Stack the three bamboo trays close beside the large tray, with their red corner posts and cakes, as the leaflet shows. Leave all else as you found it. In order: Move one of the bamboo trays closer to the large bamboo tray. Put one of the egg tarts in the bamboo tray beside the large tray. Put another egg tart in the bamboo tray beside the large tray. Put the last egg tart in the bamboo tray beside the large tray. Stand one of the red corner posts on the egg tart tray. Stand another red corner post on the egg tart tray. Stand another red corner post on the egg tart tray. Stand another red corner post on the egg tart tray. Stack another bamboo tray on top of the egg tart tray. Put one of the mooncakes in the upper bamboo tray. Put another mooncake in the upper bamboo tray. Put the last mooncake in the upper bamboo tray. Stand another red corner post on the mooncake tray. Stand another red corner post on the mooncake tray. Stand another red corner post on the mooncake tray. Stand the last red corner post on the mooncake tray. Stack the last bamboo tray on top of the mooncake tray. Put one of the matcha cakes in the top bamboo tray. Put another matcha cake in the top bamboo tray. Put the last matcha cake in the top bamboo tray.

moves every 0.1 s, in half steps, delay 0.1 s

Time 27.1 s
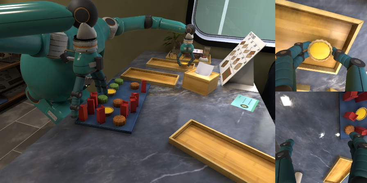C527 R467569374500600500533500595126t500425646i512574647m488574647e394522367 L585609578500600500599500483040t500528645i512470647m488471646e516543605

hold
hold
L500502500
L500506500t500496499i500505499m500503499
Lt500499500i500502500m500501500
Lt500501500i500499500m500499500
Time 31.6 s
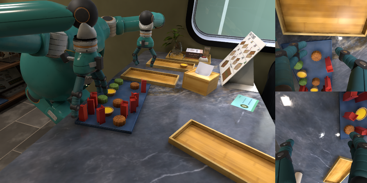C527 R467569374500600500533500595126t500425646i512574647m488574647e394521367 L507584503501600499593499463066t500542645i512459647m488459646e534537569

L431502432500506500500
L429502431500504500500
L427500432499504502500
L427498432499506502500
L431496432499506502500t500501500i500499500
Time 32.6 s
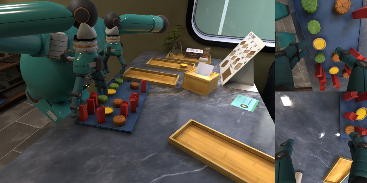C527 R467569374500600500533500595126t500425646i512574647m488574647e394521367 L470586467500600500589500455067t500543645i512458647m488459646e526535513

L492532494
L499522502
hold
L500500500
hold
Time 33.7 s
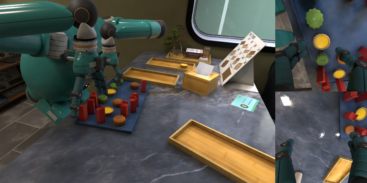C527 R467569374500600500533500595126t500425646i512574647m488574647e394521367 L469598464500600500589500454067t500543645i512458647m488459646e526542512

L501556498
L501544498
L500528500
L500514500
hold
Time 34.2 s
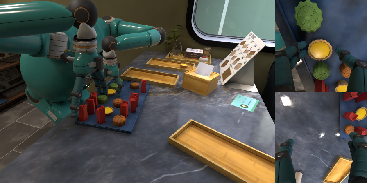C527 R467569374500600500533500595126t500425646i512574647m488574647e394521367 L470609464500600500589500454067t500543645i512458646m488459646e526549513

hold
Lt500496500i500504500m500504500
Lt500488500i500512500m500512500
Lt500488500
Lt500488500i500512500m500512500
Lt500495500i500510500m500505500
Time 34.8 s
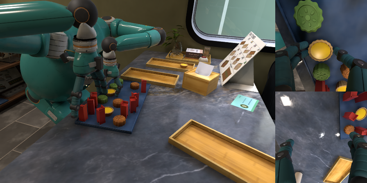C527 R467569374500600500533500595126t500425646i512574647m488574647e394521367 L469609464499600500589500454049t500533645i512466646m488468646e526549513

Lt500495500i500505500m500505500
Lt500501500i500501500m500499500
Lt500496499i500502500m500502500
Lt500493498i500504499m500505499
L500498500i500505499
L500480500i500506499m500506499
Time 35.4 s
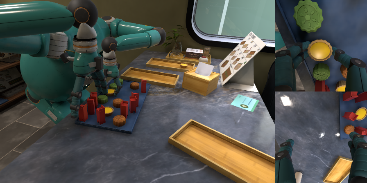C527 R467569374500600500533500595126t500425646i512574647m488574647e394521367 L469609464500600500589500454041t500528645i512469646m488470646e526549513

L497454501t500495499
L499428502500498500500
L505414507
L521420529500496500500
L537440552500494500500
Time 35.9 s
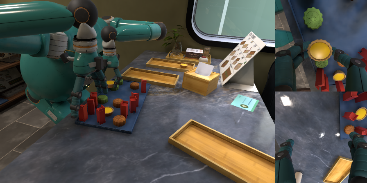C527 R467569374500600500533500595126t500425646i512574647m488574647e394521367 L470593465500600499589500455041t500528645i512470646m488471646e528538516

L548466569500490500500
L555488577503490499500
L558498580503490499500
L559498583500488500500e518498616
L559500583500488500500
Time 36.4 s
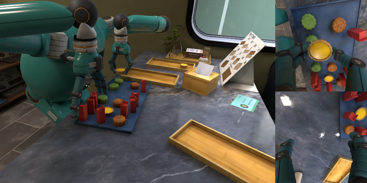C527 R467569374500600500533500595126t500425646i512574647m488574647e393521367 L484587485500600499593500463041t500528645i512470646m488471646e535536543

L555500581502490501500
L555500581502490501500
L555500581501488498500
L555500581501488498500
L555500579502490501500
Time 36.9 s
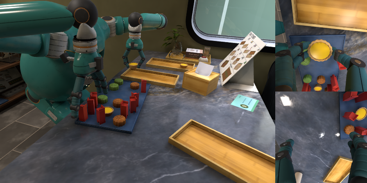C527 R467569374500600500533500595126t500425646i512574647m488574647e393521367 L500587508500600499596500473040t500528645i512470646m488471646e531537578

L558500580502490501500e442482616
L560498581501488498500
L562498582501488498500
L564498579500488500500
L564496577500490500500
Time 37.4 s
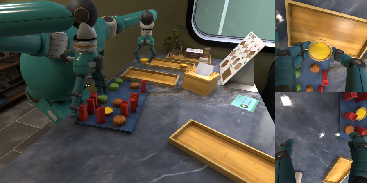C527 R467569374500600500533500595126t500425646i512574647m488574647e393521367 L516586530500600499599500484040t500528645i512470646m488471646e512531607

L565498575501490498500
L564502572501488498500
L564504570500488500500
L565502571502488501500
L564500572501490498500
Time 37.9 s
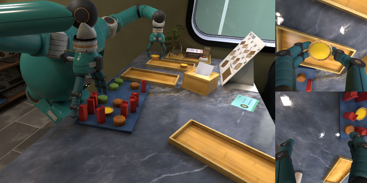C527 R467569374500600500533500595126t500425646i512574647m488574647e393521367 L533587550499600499600500494040t500528645i512470646m488471646e498526617

L563498576501490498500
L564498579501488498500
L564500577501488498500
L565502575501488498500
L565508575500490500500
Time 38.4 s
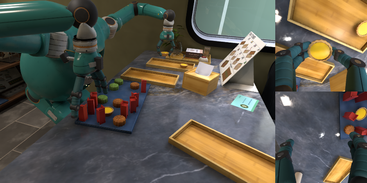C527 R467569374500600500533500595126t500425646i512574647m488574647e393521367 L551587571500600499600500505040t500528645i512470646m488471646e494524619

L563518572502490501500
L548544555503492499500
L531570536501494498500
L516580517
L508576506
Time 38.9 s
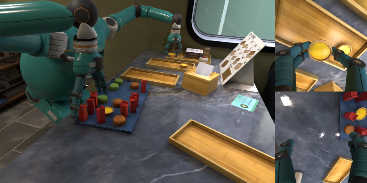C527 R467569374500600500533500595126t500425646i512574647m488574647e393521367 L564598586499600499599501512040t500528645i512470646m488471646e498528618

L503560499
L499544497
L498522499
L498506499
hold
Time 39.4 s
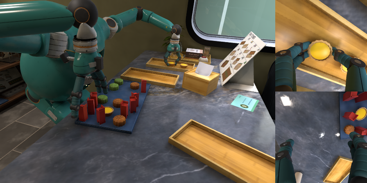C527 R467569374500600500533500595126t500425646i512574647m488574647e393521367 L564610586500600500599500512040t500528645i512470646m488471646e499531618

hold
Lt500498500i500502500m500502500
Lt500499500i500500501m500500501
Lt500501500i500498500m500498500
Lt500503500i500497500m500497500
Lt500504500i500496500m500496500
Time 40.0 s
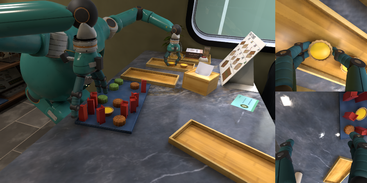C527 R467569374500600500533500595126t500425646i512574647m488574647e393521367 L564610586500600500599500512042t500529645i512469647m488470647e499531618

Lt500509500i500491500m500491500
Lt500511500i500487500m500487500
Li500486500m500486500
Li500489500m500489500
Li500493500m500493500
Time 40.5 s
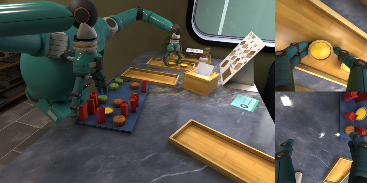C527 R467569374500600500533500595126t500425646i512574647m488574647e393521367 L564610586500600500599500512067t500541645i512457646m488457646e499531618

hold
Li500499500m500499500
hold
Li500502500m500501500
Lm500502500
L500488500i500503500m500503500
L502468501i500504500m500504500
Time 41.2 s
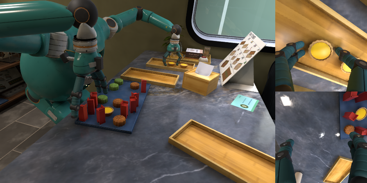C527 R467569374500600500533500595126t500425646i512574647m488574647e393521367 L564609586500600500599500512070t500542645i512454646m488455646e499531618

L502442501i500505500m500504500
L502418501
L495408493m500502500
L486412479500504500500
L470432461500510500500
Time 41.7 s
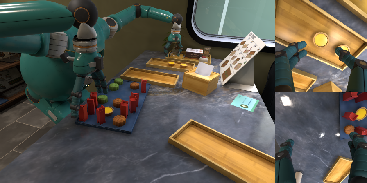C527 R467569374500600500533500595126t500425646i512574647m488574647e393521367 L563589584501600499599500511066t500542645i512458646m488458646e496526618

L456460440502514501500
L447482427502518501500
L444494420499520502500
L444500420499518502500
L444500420499518502500
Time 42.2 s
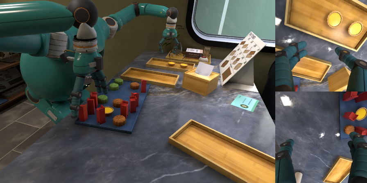C527 R467569374500600500533500595126t500425646i512574647m488574647e394521367 L549583565500600500600500495066t500542645i512459646m488458646e496525618

L446498420497518501500
L449500419499518502500
L449502419500520500500e545522473
L448500420500520500500
L445498423499518502500
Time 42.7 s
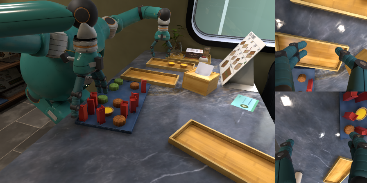C527 R467569374500600500533500595126t500425646i512574647m488574647e394521367 L535583543501600500597499477066t500542645i512459646m488458646e507530612

L443500422499518502500
L445502421499518502500i500501500m500501500
L444502420499518502500e559522431
L444502420500520500500
L445502419500520500500
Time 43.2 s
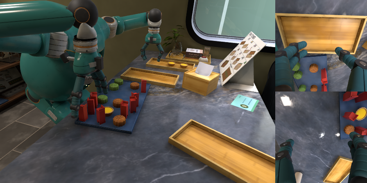C527 R467569374500600500533500595126t500425646i512574647m488574647e394521367 L519583521501600500592500460066t500542645i512459646m488459646e523537594

L449504419499518502500
L452502418499518502500
L455500415500518500500
L459498412498518499500e526498390
L459500412497520501500e515478398
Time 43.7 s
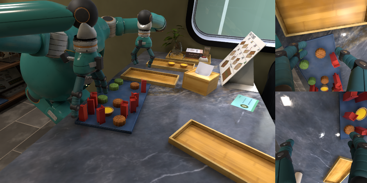C527 R467569374500600500533500595126t500425646i512574647m488574647e394521367 L506583498500600500584500445066t500542645i512459646m488459646e535541565

L458500414499520502500
L457500416500518500500e501488395
L460498415498518499500
L461498413497518501500
L462498411499518502500
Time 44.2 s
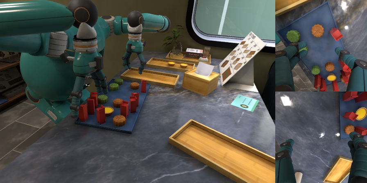C527 R467569374500600500533500595126t500425646i512574647m488574647e393520367 L495583475500600500573500431066t500542645i512459646m488459646e535538537

L462498411500518500500
L462500416498520499500
L460500415498520499500
L459500412498518499500
L458500414497518501500t500499500m500501500
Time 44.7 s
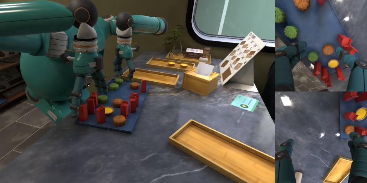C527 R467569374500600500533500595126t500425646i512574647m488574647e393520367 L484583451500600501559500419066t500542645i512459646m488459646e525536511

L461498413497518501500
L462500414498518499500
L459502412498518499500
L462508419498518499500
L470518431498516499500
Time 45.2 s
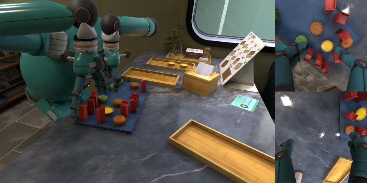C527 R467569374500600500533500595126t500425646i512574647m488574647e393520367 L474584427500600501544500410065t500541645i512459646m488460646e510535492

L480526454497510501500
L492534480
L500528496
L500514500500500500500
hold
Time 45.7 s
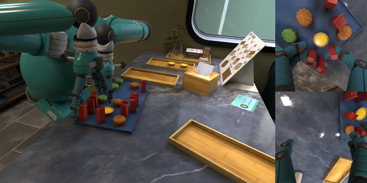C527 R467569374500600500533500595126t500425646i512574647m488574647e393520367 L471590421500600500540500409065t500541645i512459646m488460646e505538487

hold
hold
L502510501
L502522501
L502532501
L502540501
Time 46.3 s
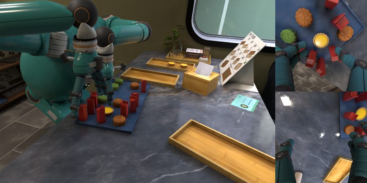C527 R467569374500600500533500595126t500425646i512574647m488574647e393520367 L471593421500600500540500409065t500541645i512459646m488460646e505541488

L503544499
L500546500
L500546500
L500544500
L501534498
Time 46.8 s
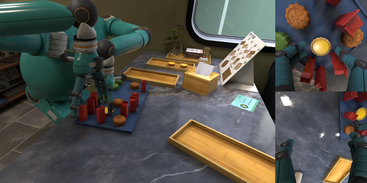C527 R467569374500600500533500595126t500425646i512574647m488574647e393520367 L472606421500600500540500409065t500541645i512459646m488460646e506547488

L501520498
L500510500
hold
Lt500496500i500504500m500504500
Lt500488500i500512500m500512500
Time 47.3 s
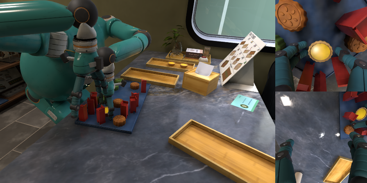C527 R467569374500600500533500595126t500425646i512574647m488574647e393520367 L472609421500600500540500408063t500541645i512460646m488460646e505549488

Lt500488500
Lt500489500i500512500m500512500
Lt500498500i500502500m500502500
Lt500495499i500503500m500504500
L501502498t500494498i500503499m500505499
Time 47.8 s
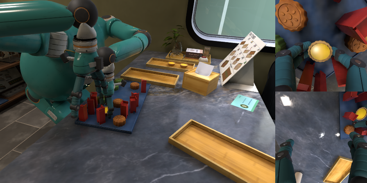C527 R467569374500600500533500595126t500425646i512574647m488574647e393520367 L472609421500600500540500408043t500530645i512470646m488469647e505549488

Lt500493498i500504499m500506499
Lt500494499i500505499m500507499
hold
hold
L501478498
L501452498
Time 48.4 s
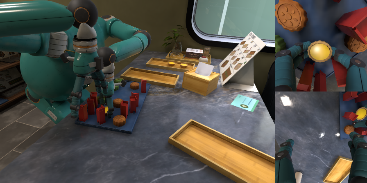C527 R467569374500600500533500595126t500425646i512574647m488574647e393521367 L472608421499600500540500408041t500528645i512471646m488470647e505548488

L498428499
L496414503
L504410518500496500500
L515420537500492500500
L529452559500486500500
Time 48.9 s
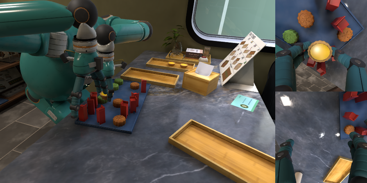C527 R467569374500600500533500595126t500425646i512574647m488574647e393520367 L473586425500600500543500410041t500528645i512471646m488470647e508536490

L538482577500482500500
L539496587502480501500
L540500589502478501500
L540502589502478501500
L538502589502480501500
